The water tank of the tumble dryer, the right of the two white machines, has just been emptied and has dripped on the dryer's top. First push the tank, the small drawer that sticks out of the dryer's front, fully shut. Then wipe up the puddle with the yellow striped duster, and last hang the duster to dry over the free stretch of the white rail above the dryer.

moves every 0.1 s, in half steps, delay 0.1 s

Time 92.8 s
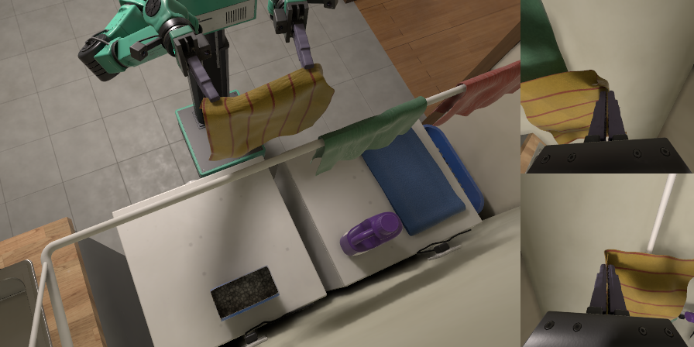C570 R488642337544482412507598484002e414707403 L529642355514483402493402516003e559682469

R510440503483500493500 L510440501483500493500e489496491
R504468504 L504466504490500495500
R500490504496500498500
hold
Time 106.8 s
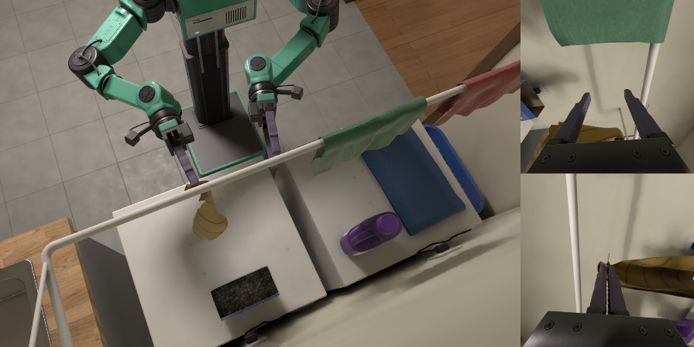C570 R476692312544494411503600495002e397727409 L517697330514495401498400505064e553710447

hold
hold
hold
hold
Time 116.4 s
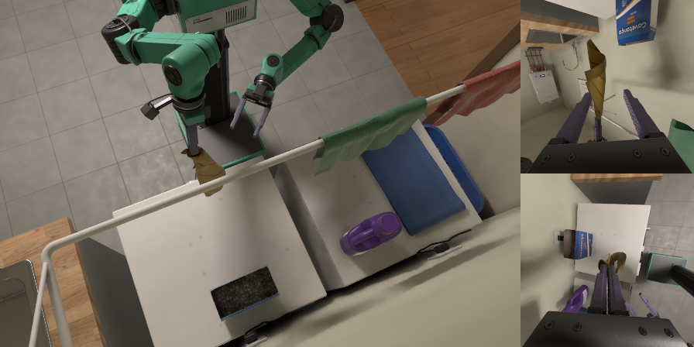C570 R470711341498596471459526588002e429693406 L500756375463503407593500463061e569760485

hold
hold
hold
hold
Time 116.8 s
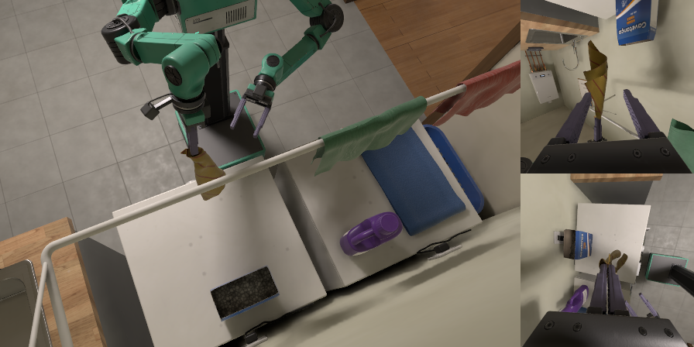C570 R470711341498596471459526588002e429693406 L500756375463503407593500463061e569760485

hold
hold
hold
hold
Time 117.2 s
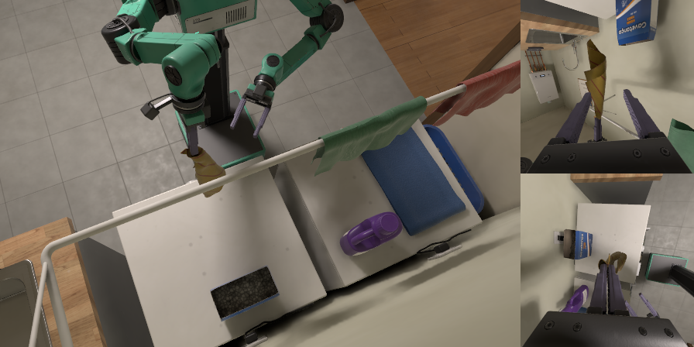C570 R470711341498596471459526588002e429693406 L500756375463503407593500463061e569760485

hold
hold
hold
hold
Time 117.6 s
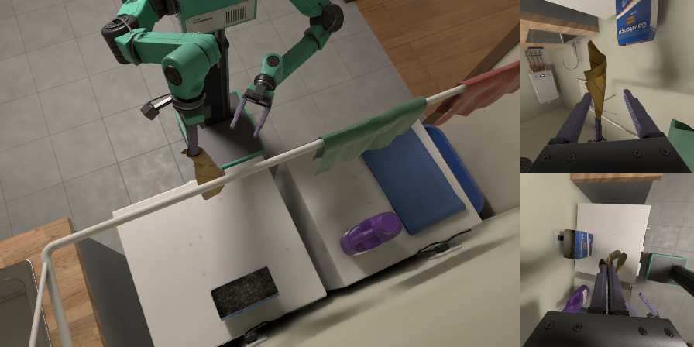C570 R470711341498596471459526588002e429693406 L500756375463503407593500463061e569760485

hold
hold
hold
hold
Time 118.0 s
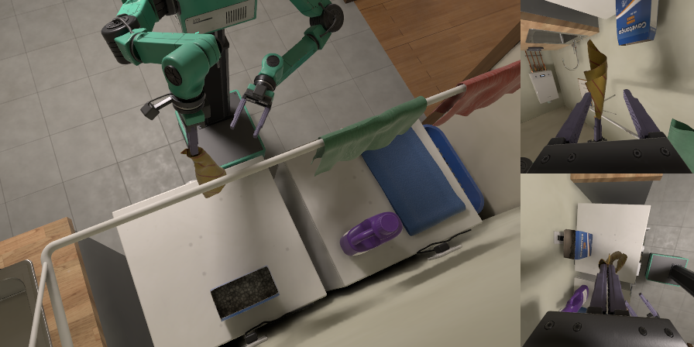C570 R470711341498596471459526588002e429693406 L500756375463503407593500463061e569760485

hold
hold
hold
hold
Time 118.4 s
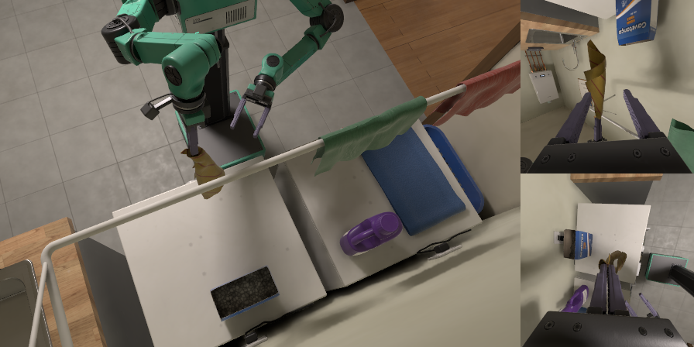C570 R470711341498596471459526588002e429693406 L500756375463503407593500463061e569760485

hold
hold
hold
hold
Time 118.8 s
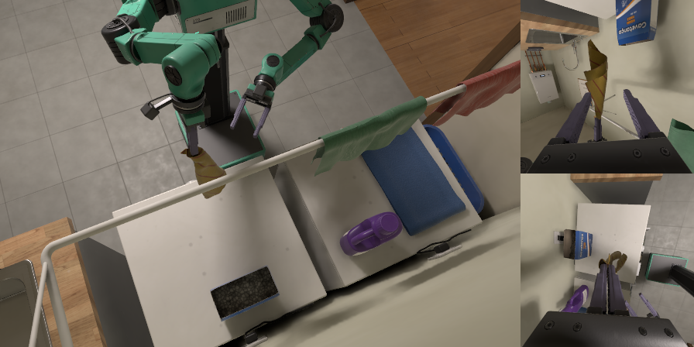C570 R470711341498596471459526588002e429693406 L500756375463503407593500463061e569760485

hold
hold
hold
hold
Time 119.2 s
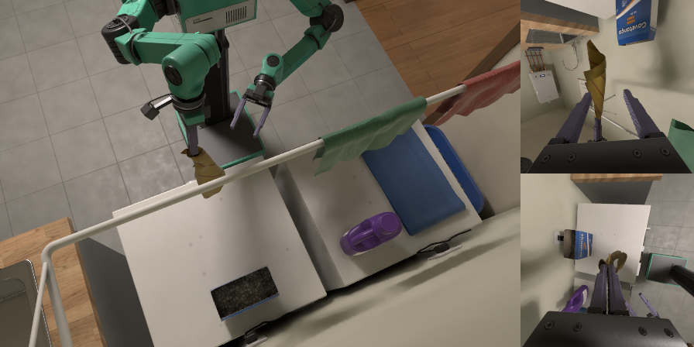C570 R470711341498596471459526588002e429693406 L500756375463503407593500463061e569760485

hold
hold
hold
hold
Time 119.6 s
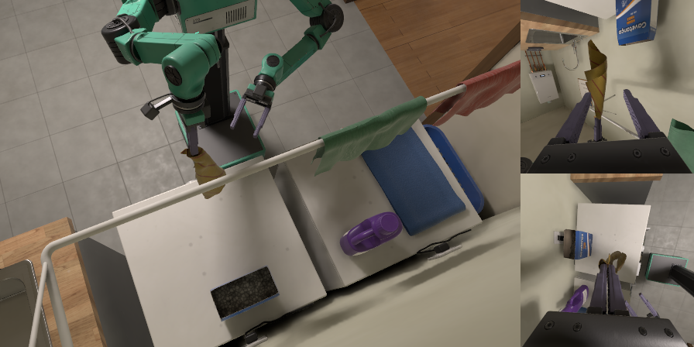C570 R470711341498596471459526588002e429693406 L500756375463503407593500463061e569760485

hold
hold
hold
hold
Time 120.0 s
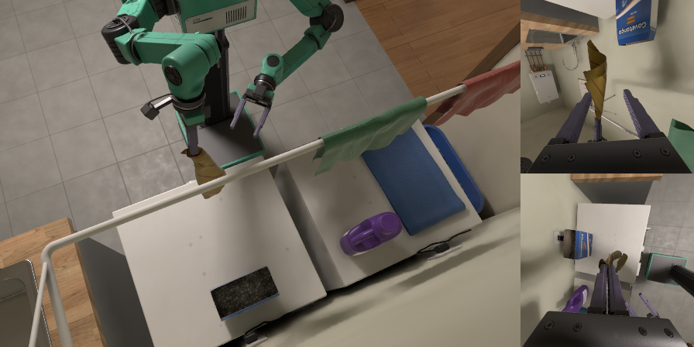C570 R470711341498596471459526588002e429693406 L500756375463503407593500463061e569760485

hold
hold
hold
hold
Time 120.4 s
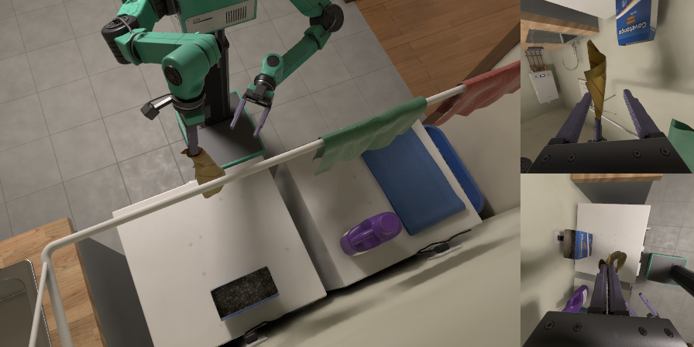C570 R470711341498596471459526588002e429693406 L500756375463503407593500463061e569760485

hold
hold
hold
hold
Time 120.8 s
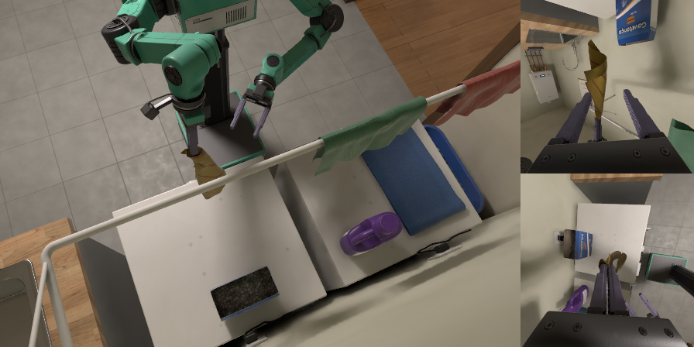C570 R470711341498596471459526588002e429693406 L500756375463503407593500463061e569760485

hold
hold
hold
hold
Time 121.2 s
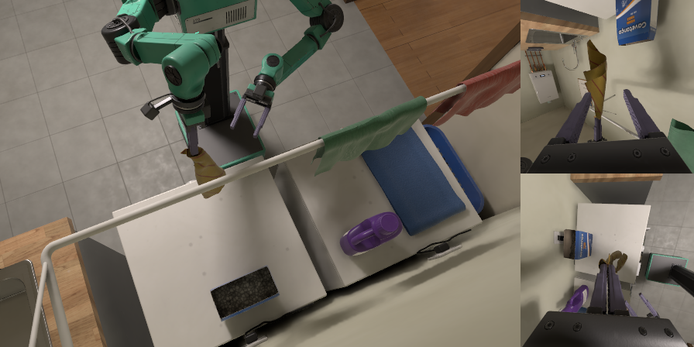C570 R470711341498596471459526588002e429693406 L500756375463503407593500463061e569760485

hold
hold
R498498504500502500500 L498498502498500500495
R500498504500508498500e504492504 L486504499498494500500
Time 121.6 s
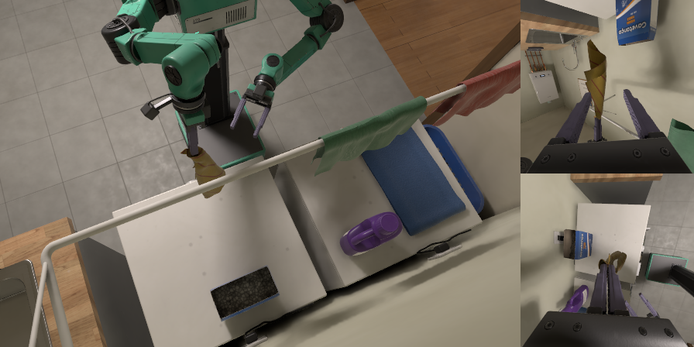C570 R470711341498596471460526588002e429693406 L500756375463503407593500463061e569760486

R500498504500516496500e502488506 L474512496498490500491
R496498504500522494500 L467514495496488500500
R496498504499526492500 L465514495496488500496
R498500502499528490500 L465514495496488500500
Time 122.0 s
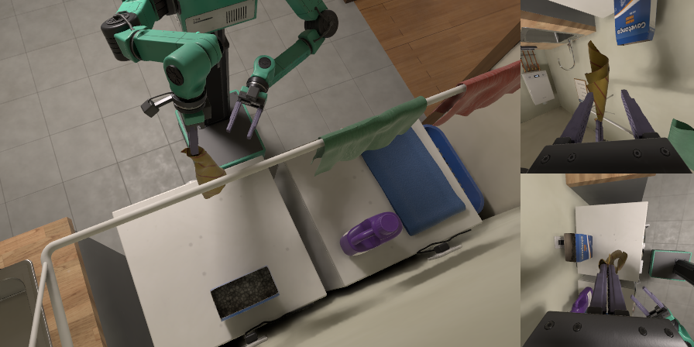C570 R470710341497596471472527592002e429692406 L494758374469501405595500469048e562766482

R500500502499528490500 L467516495496488500496e460524479
R500498504499528492500 L469514495496488502500e460522477
R500498504499526492500 L471514494496488502496
R500498504499526492500 L471514494496488500500
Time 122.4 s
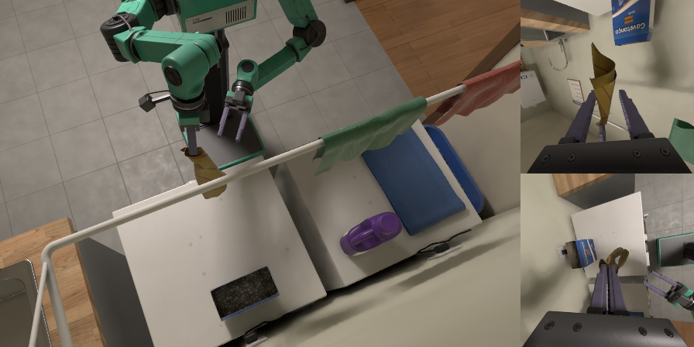C570 R470711341498596471494529596002e429692406 L487762372478498402598500478040e553772478

R500498506499528492500 L472512496498490500500
R499498506499528492500 L482506500498494500500
R498498504499526492500 L494502502
R502498504499526492500e502496504
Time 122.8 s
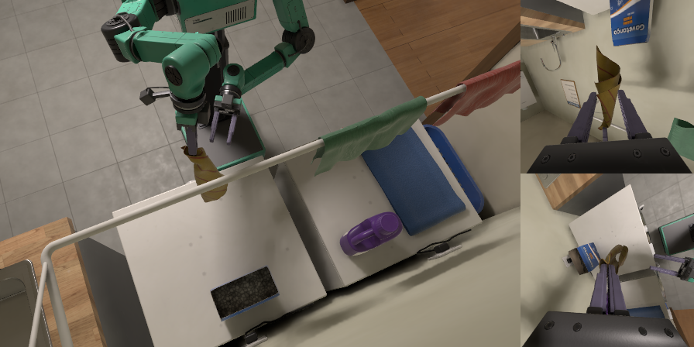C570 R470710341498596471516529594002e429692406 L482764371484496401599500484040e547774476

R504498506499528492500
R502498506497528492500
R500500504499528490500
R498498502499528490500
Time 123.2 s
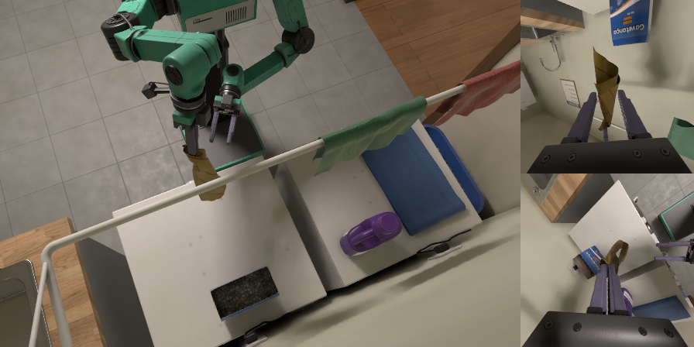C570 R470710341497595470537528589002e429692407 L483764371484496401599500484040e547774476

R498498504499526492500
R500498504499526492500
R500498504499528492500
R500498504499528492500
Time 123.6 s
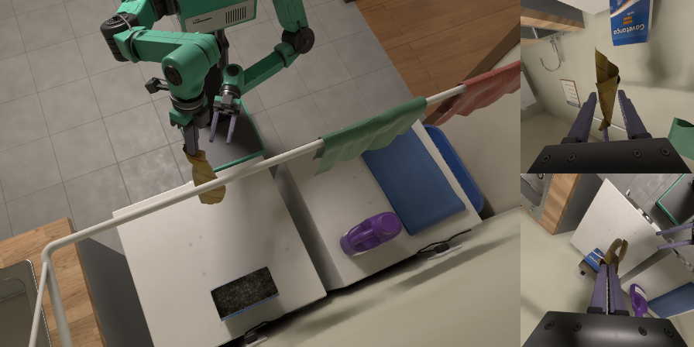C570 R470710341498596471556525579002e429692407 L482764371484496401599500484040e547774476

R500498504499526492500
R500498504499526492500
R500498506497528492500
R500498506497528492500
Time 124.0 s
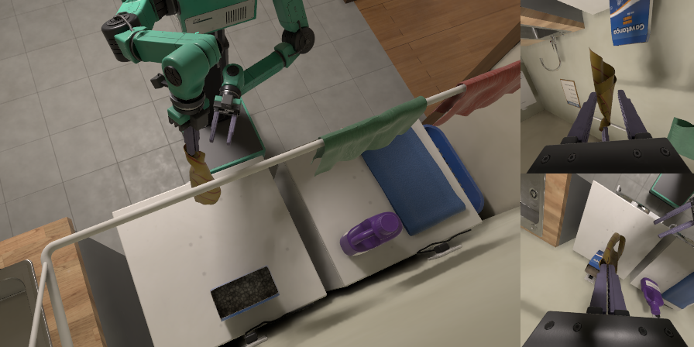C570 R470710341498596471573522565002e429692406 L482764371484496401599500484040e547774476

R500500504499526490500
R500500504499526490500e502494500
R500498504499528492500
R500496504499528492500
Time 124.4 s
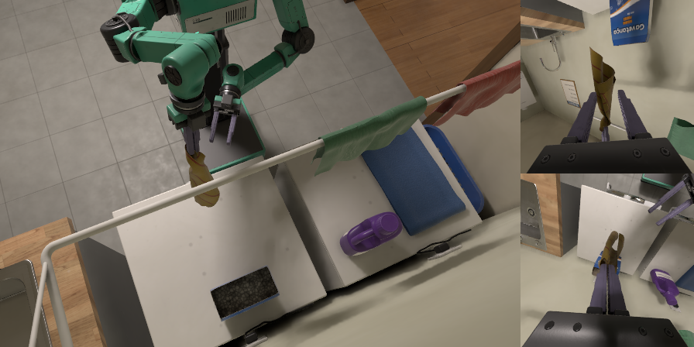C570 R470711341498596470586517549002e429692407 L482764371484496401599500484040e547774476

R500498504499526492500
R500500504500522494500
R500498504500516494500
hold
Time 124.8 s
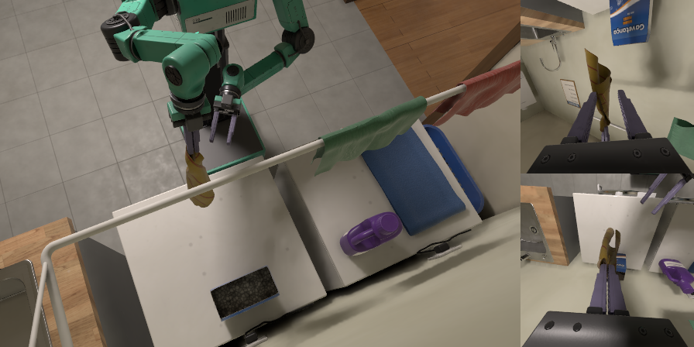C570 R470711341497596471594512532002e429692407 L482764371484496401599500484040e547774476

hold
hold
hold
hold
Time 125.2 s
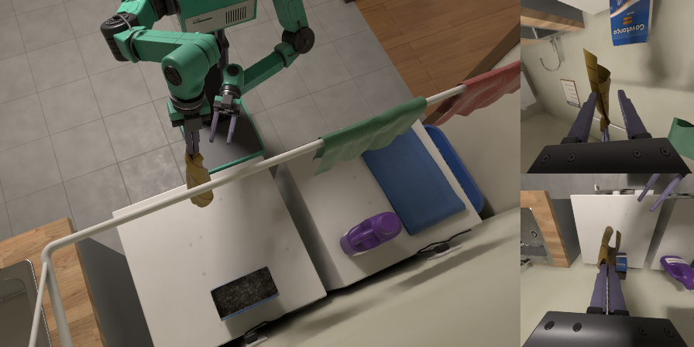C570 R470710341498596471595511531002e429692407 L482764371484496401599500484040e547774476

L500500500
R502498506
hold
hold
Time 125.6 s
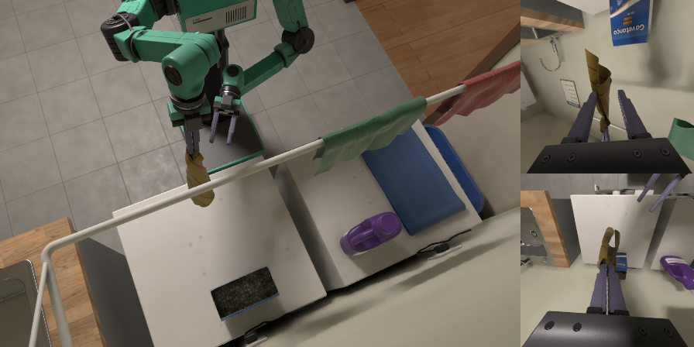C570 R470710341498596471594511531002e429692407 L482765370484496401599500484040e547774476

R500498504
hold
hold
hold
